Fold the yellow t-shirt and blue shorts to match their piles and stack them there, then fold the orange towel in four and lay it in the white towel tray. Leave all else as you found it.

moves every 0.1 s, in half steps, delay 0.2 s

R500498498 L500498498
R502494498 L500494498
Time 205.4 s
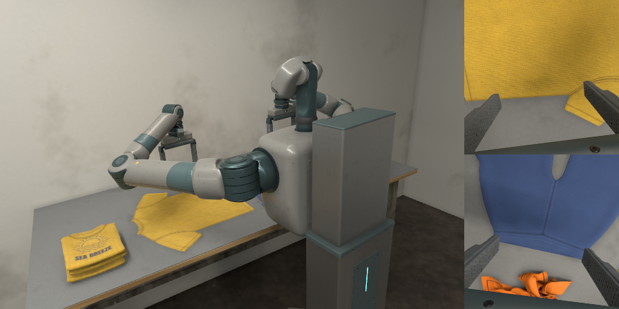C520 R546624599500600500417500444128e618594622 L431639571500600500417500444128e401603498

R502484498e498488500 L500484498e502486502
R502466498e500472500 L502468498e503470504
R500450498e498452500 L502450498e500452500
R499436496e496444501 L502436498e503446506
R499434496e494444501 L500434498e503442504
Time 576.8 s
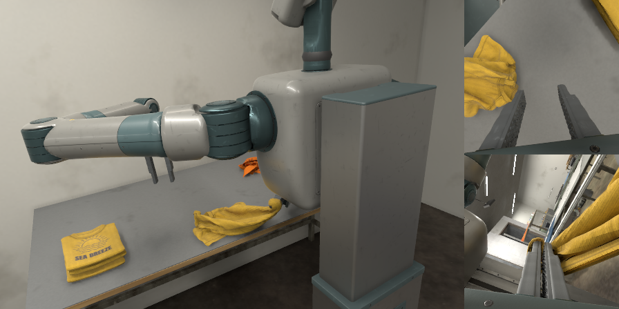C520 R525641485456496410478597507004e637629526 L428620508507600504400507507050e387552428

R520510485
hold
hold
hold
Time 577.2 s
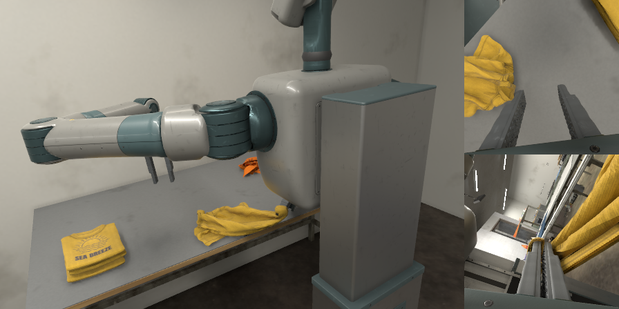C520 R527644484456500410480597510004e639628526 L428620508507600504400507507050e387552428

hold
R519498475
R524496466
R524496466
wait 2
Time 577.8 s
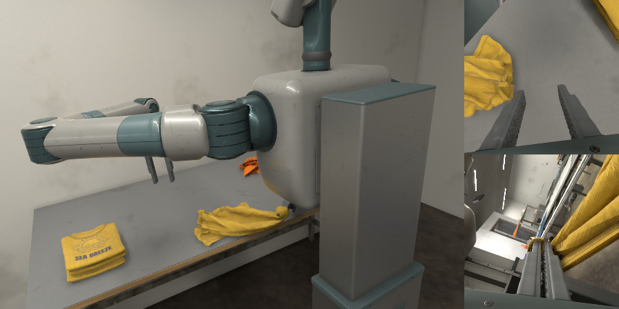C520 R529644483456501410479597511004e641628525 L428620508507600504400507507050e387552428

hold
hold
R522496471
R527494462
R527494462
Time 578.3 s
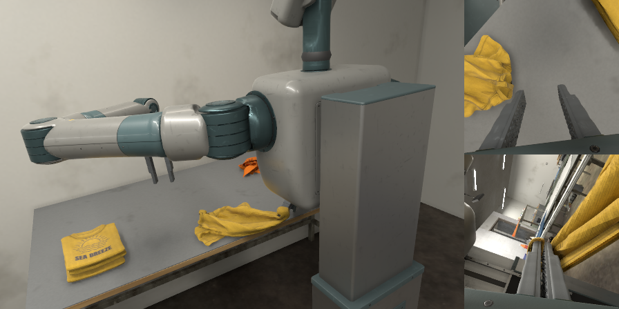C520 R529644482456501410479597511004e641628525 L428620508507600504400507507050e387552428

hold
hold
hold
hold
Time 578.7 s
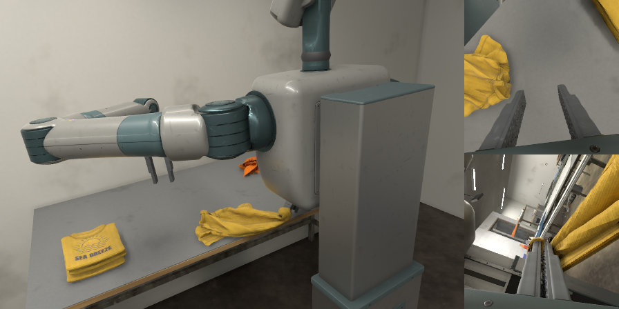C520 R530644481455501411479597512004e643627524 L428620508507600504400507507050e387552428

hold
R525494464
R530494455
R532494455493498495500
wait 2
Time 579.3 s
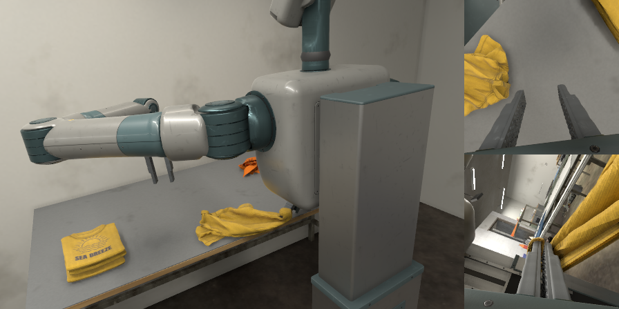C520 R531644479455501411479597512004e644627524 L428620508507600504401507507050e387552428

hold
hold
R527492462
R532492453
R532492453
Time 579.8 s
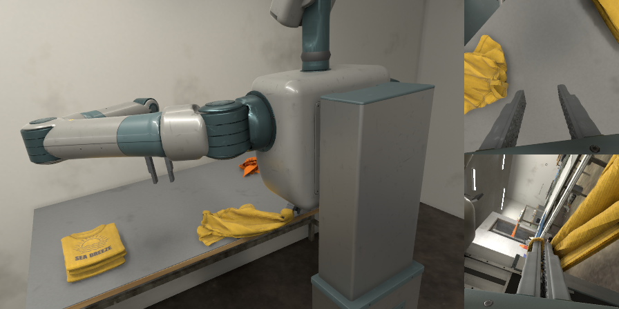C520 R532644479455501411479597512004e645627523 L428620508507600504400507507050e387552428

hold
hold
hold
hold
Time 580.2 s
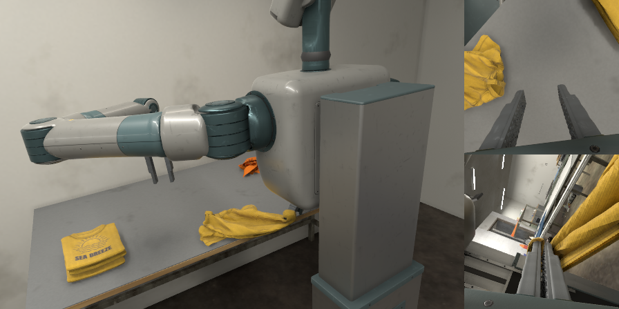C520 R533644476455501411479597512004e647626522 L428620508507600504400507507050e387552428

hold
R527492460
R532492453e519502477
R532492453e519502477
Re512502484
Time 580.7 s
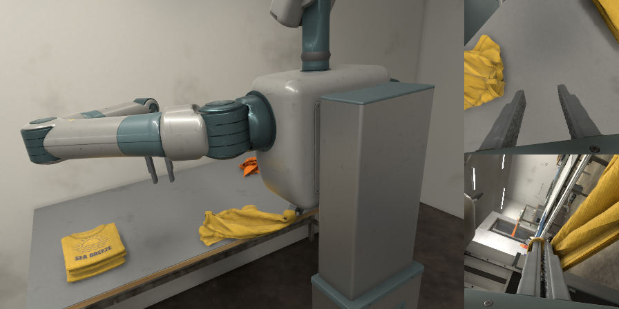C520 R534644475455501411479597512004e647626521 L428620508507600504401507507050e387552428

hold
hold
hold
hold
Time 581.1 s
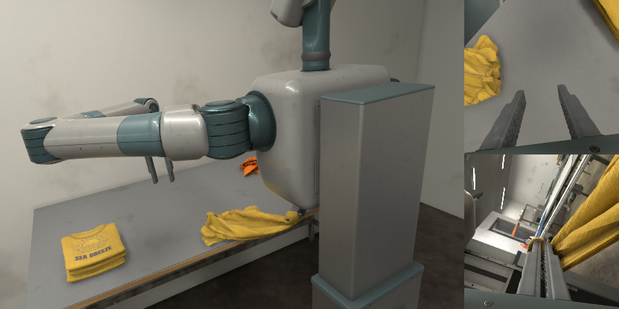C520 R535644474455501411479597512004e648627520 L428620508507600504400507507050e387552428

R527492460
R532490451
R532490451
hold
hold
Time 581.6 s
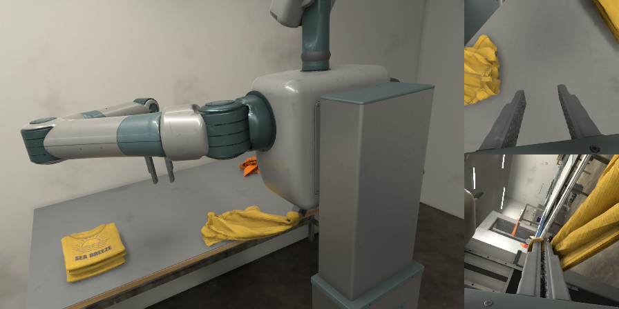C520 R536644472455501411479597512004e650626519 L428620508507600504401507507050e387552428

hold
hold
hold
R527492462
R534492453
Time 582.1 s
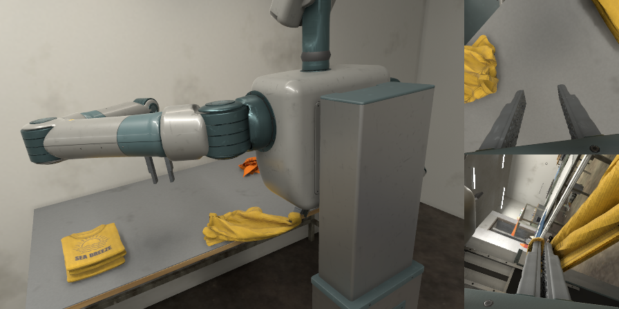C520 R537644471455501411479597512004e650626519 L428620508507600504400507507050e387552428

R532492453
hold
hold
R520492469
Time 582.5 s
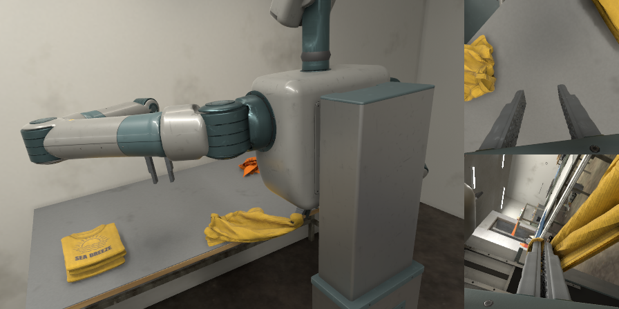C520 R538644469455501411479597512004e652625518 L428620508507600504400507507050e387552428

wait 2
R520492471
R519492473 B499500500
R517492475 B497500500
R513492478 B495500500
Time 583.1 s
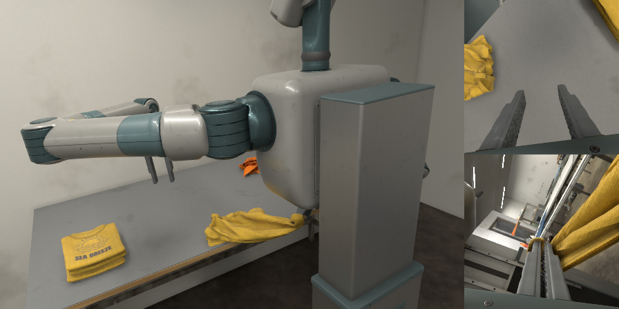C520 R538644469455501411479597512004e652625518 L428620508507600504400507507050e387552427

R511492480 B494499500
R510492484 B493499500
R509492489 B492499500
R507492491 B490500500
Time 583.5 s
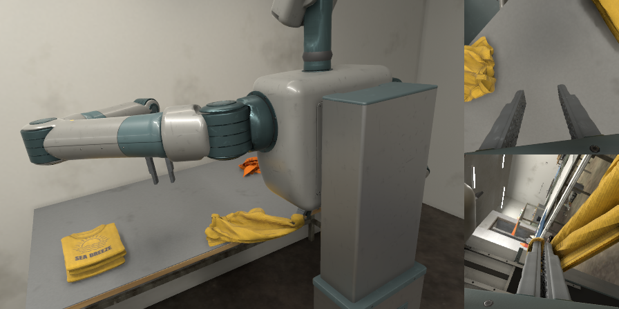C520 R538644468455501411479597512004e652626517 L429620506507600504400507507050e388552425

R505492493 B489499500
R503492494 B488499500
R502492498 B487499500
R500494500 B487499500
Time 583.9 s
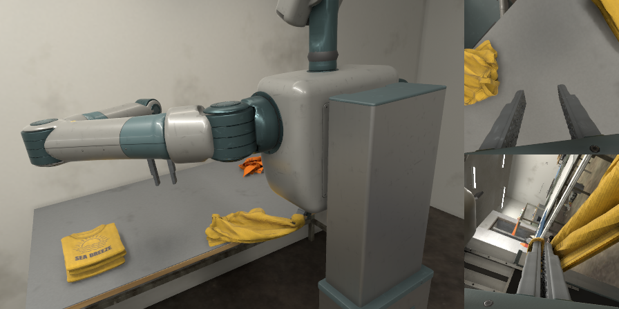C520 R539644468455501411479597512004e652626515 L432620502507600504401507507050e391552421

R498494502 B486499500
R497492505 B485499500
R495492505 B484499500
R495492507 B484499500
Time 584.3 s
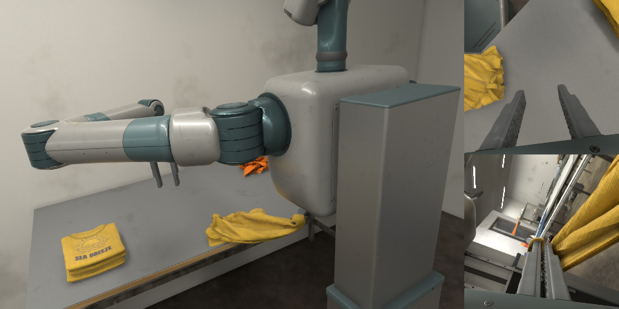C520 R539644468455501411479597512004e652627512 L435620498507600504400507507050e394552416

R495492507 B484499500
R495494507 B483499500
R493494509 B483499500
R493494507 B484499500
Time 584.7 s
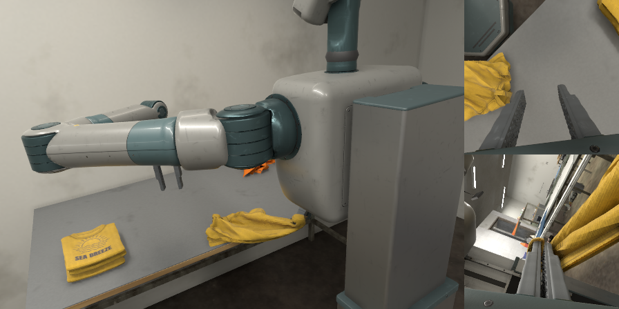C520 R539644468455501411479597512004e652628509 L439620492507600504400507507050e398552410

R493492507 B484499500
R495494507 B484499500
R495494507 B484499500
R497492506 B485499500
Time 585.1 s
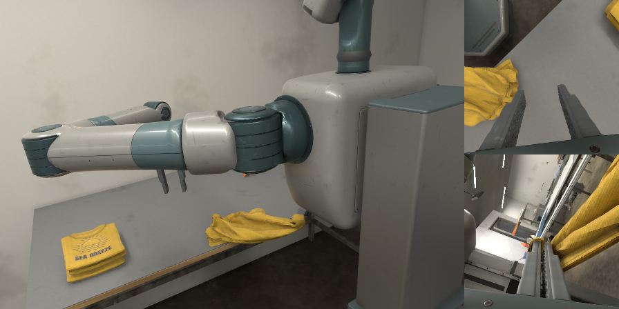C520 R539644468455501411479597512004e651628505 L443620486507600504400507507050e402552404

R497492505 B486499500
R496492503 B487499500
R498494500 B487499500
R500494498 B488499500
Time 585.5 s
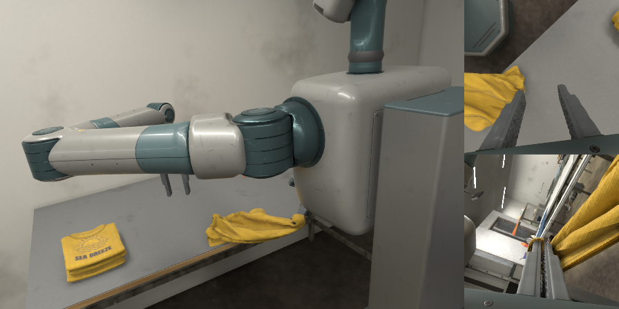C520 R539643468455501411479597512004e650629503 L447620480507600504400507507050e406552399

R501494496 B490499500
R503494494 B491499500
R505496491 B492499500
R507496489 B493500500
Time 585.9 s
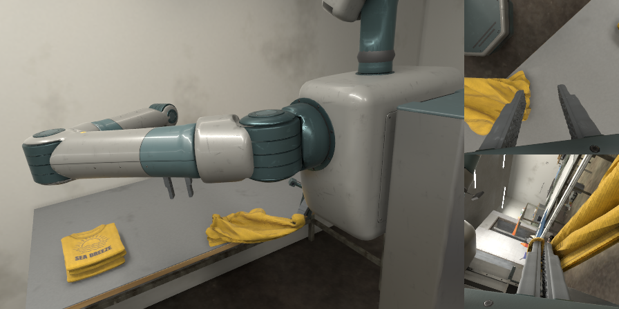C520 R539643468455501411479597512004e649629501 L449620476507600504400507507050e409552395

R508494487 B495500500
R510494483 B496500500
R511494480
B499500500
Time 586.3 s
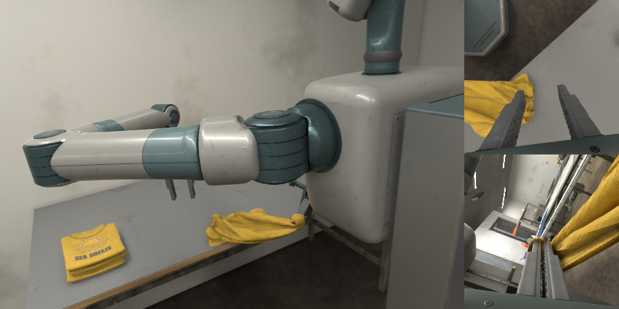C520 R539643468455501411479597512004e649628500 L451620474507600504400507507050e410552393

hold
hold
R512492484500500500500
R519490473
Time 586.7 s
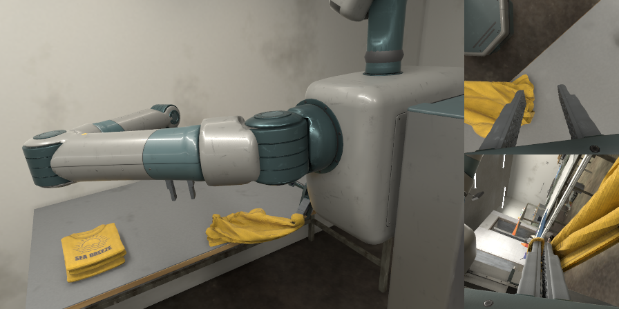C520 R538643468455501411479597512004e648628500 L451620474507600504400507507050e410552393

R522492471
R522494467
hold
hold
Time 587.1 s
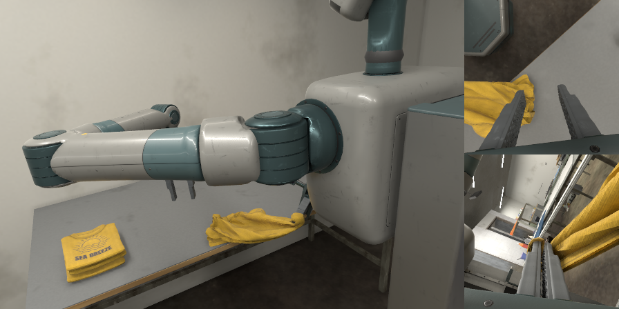C520 R539643468454502411477596514004e650628500 L451620473507600504400507507050e410552393

hold
R527494460
R534492451
R534492451
hold
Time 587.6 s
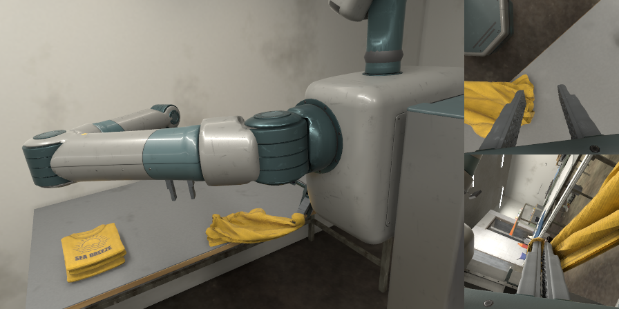C520 R539643467454502411477596514004e651628499 L451620474507600504400507507050e410552393

hold
hold
hold
hold
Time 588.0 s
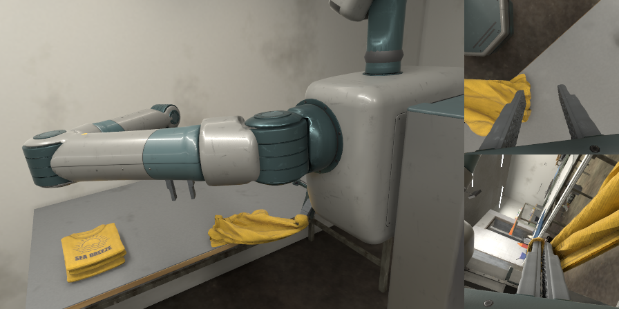C520 R541643465454503411477596515004e653628498 L451620474507600504400507507050e410552393

R527494458
R533492447
R533492447
hold
hold
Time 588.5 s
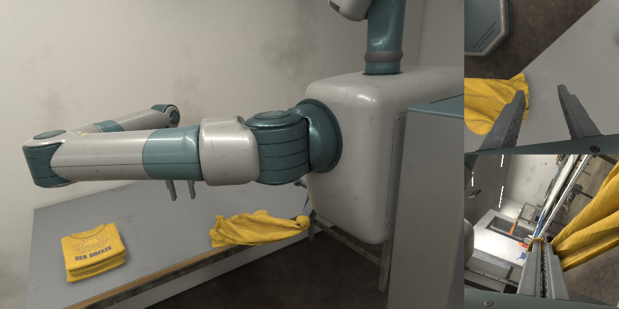C520 R542643462454503411477596515004e655628497 L451620474507600504400507507050e410552393

hold
hold
hold
R527492458
R533490449
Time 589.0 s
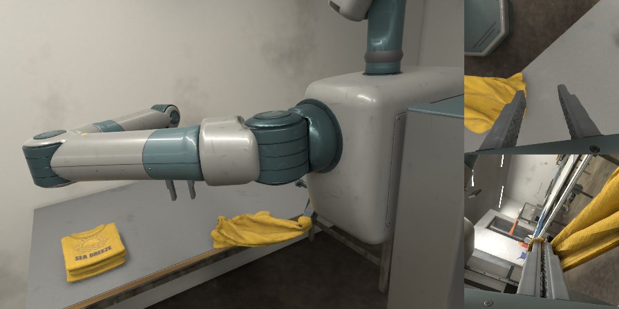C520 R543643462454503411477596515004e655628497 L451620474507600504400507507050e410552393

R533492449
hold
hold
hold
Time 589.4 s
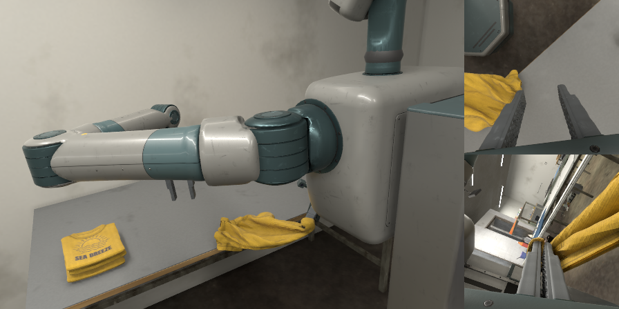C520 R545642459454503411477596515004e658628496 L451620473507600504400507507050e410552393

hold
hold
R527492458
R533490449
R533490449
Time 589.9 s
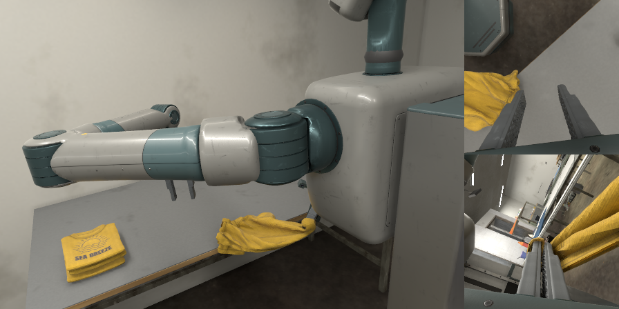C520 R545642458454503411477596515004e658628496 L451620474507600504400507507050e410552393

hold
hold
hold
hold
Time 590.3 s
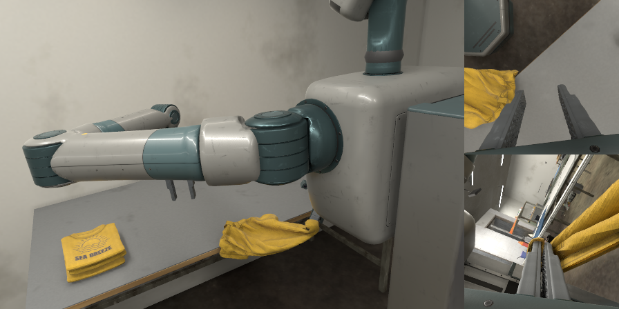C520 R547642456454503411477596515004e660627494 L451620473507600504400507507050e410552393

hold
R527492458
R533492449
R531492449
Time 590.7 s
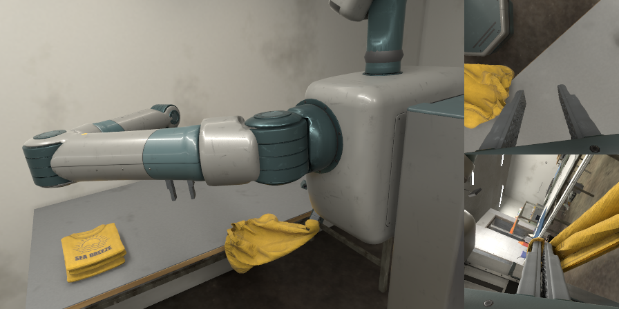C520 R547642455454503411477596515004e661627494 L451620474507600504400507507050e410552393

R525492458
hold
hold
R520490467
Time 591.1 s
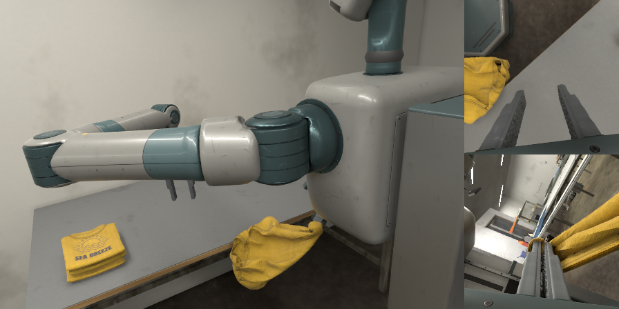C520 R549642453454503411477596515004e663627493 L451620474507600504400507507050e410552393

hold
hold
R528490456
R533490447
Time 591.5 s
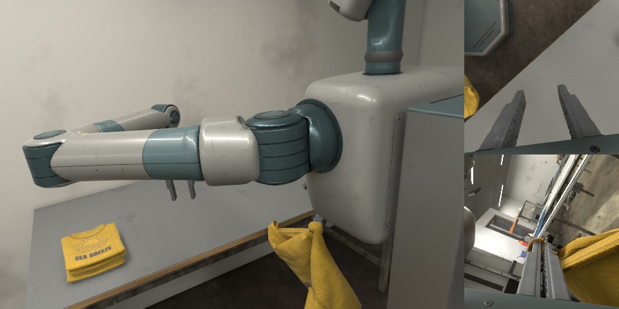C520 R549642453454503411477596515004e663627493 L451620474507600504400507507050e410552393

R535488447
hold
R526488456
hold
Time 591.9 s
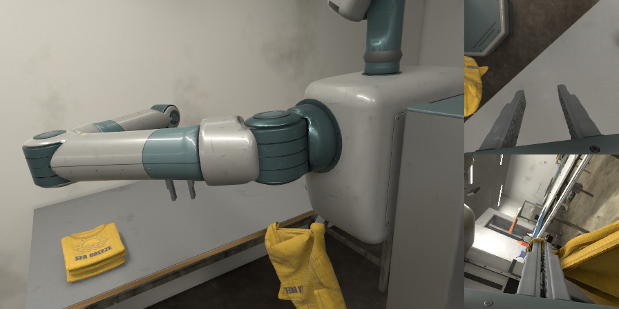C520 R550642451454503411477596516004e665626492 L451620474507600504400507507050e410552393

hold
hold
R533488447
R538486436
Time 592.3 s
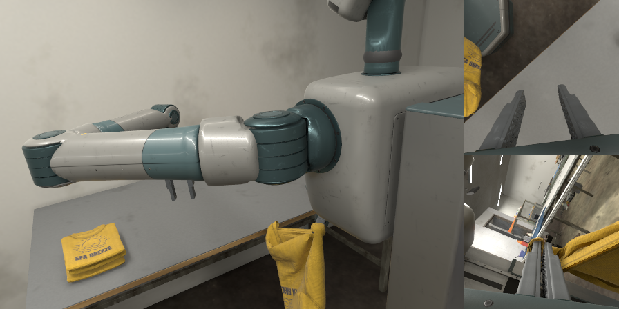C520 R550642451454503411477596516004e665626492 L451620474507600504400507507050e410551393

R540486436
hold
R504506497
hold
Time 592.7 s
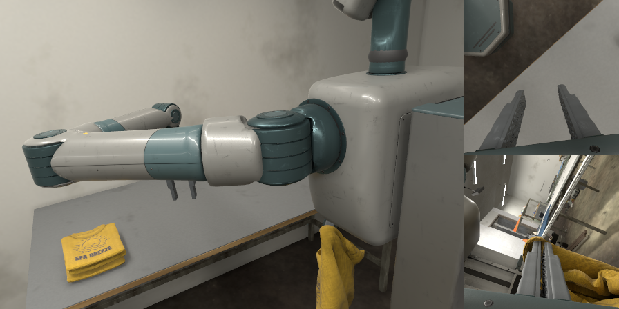C520 R556640442455501411479597512004e669626489 L453619472507600505400506507050e410552393

hold
hold
hold
hold
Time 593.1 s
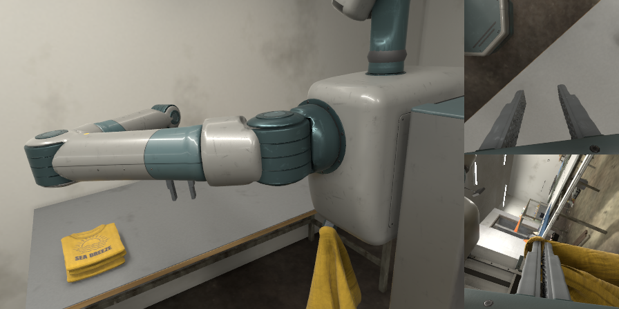C520 R555641443455501411479597511004e668626490 L451620474507600504400507507050e410552394

hold
hold
hold
hold
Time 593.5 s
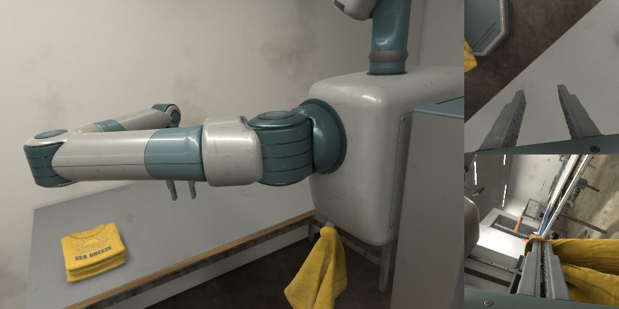C520 R555641443455501411479597511004e668626490 L452620473507600504400507507050e410552394

hold
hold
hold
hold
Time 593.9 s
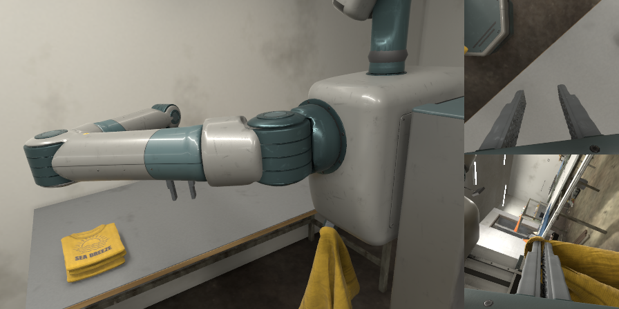C520 R555641443455501411479597512004e668626490 L452620473507600504400507507050e410552394

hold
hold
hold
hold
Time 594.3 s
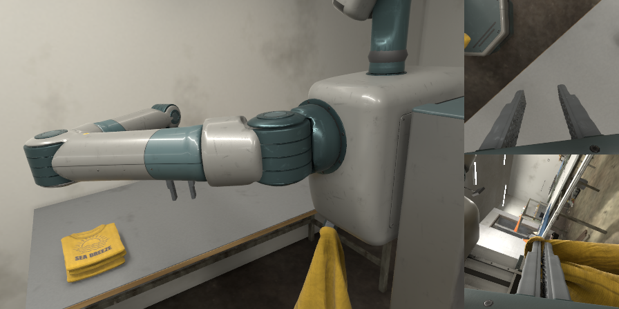C520 R555641443455501411479597511004e668626490 L452620473507600504400507507050e410552394

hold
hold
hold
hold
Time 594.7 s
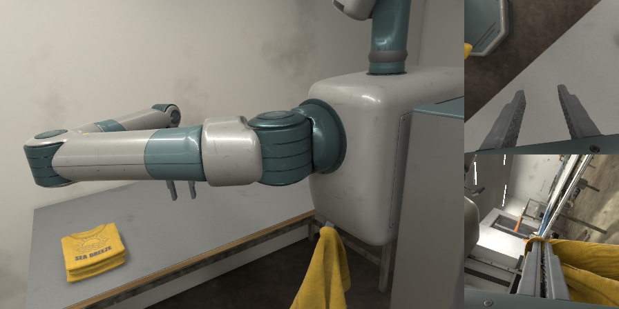C520 R555641443455501411479597511004e668626490 L452620473507600504400507507050e410552394

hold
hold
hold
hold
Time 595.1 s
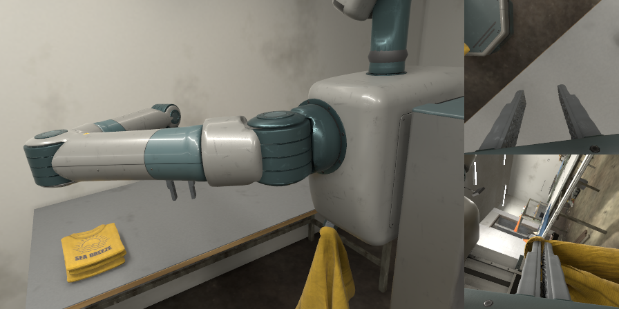C520 R555641443455501411479597511004e668626490 L452620473507600504400507507050e410552394

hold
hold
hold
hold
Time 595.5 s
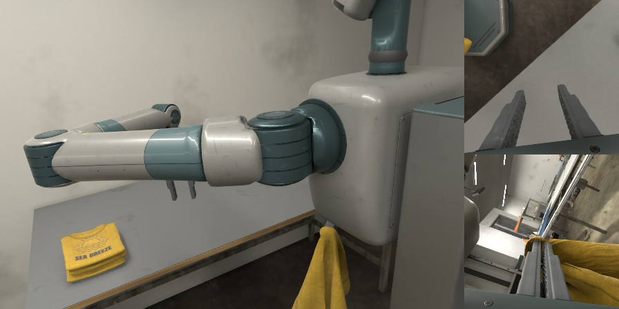C520 R555641443455501411479597511004e668626490 L452620473507600504400507507050e410552394

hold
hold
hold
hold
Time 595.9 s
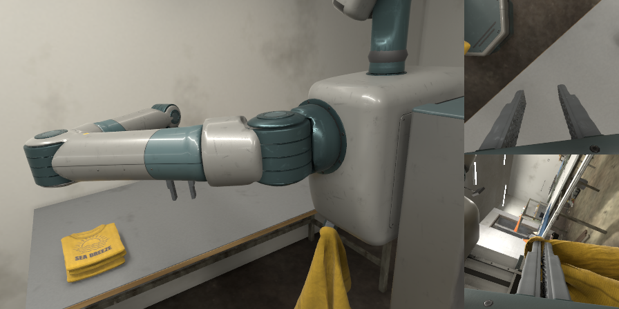C520 R555641443455501411479597511004e668626490 L452620473507600504400507507050e410552394

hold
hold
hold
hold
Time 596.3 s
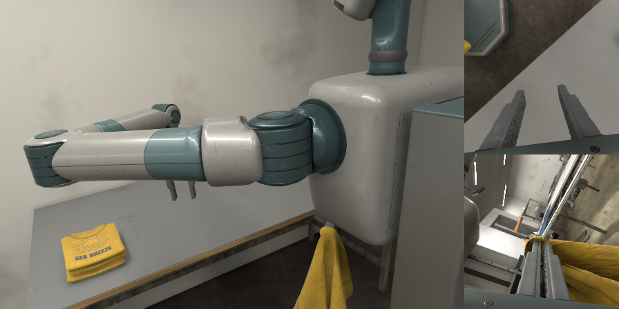C520 R555641443455501411479597511004e668626490 L452620473507600504400507507050e410552394

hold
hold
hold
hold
